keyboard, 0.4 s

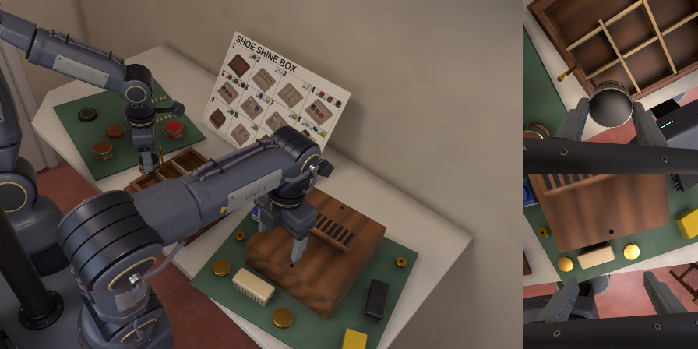R 73 701 524, 0 100 0, 68 0 -73, 80. L -243 803 840, -1 100 0, 19 0 -98, 53. Base. Camera 1825, 4 71 70, 100 -5 0

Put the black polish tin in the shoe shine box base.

L> d2 f34 s4 x10
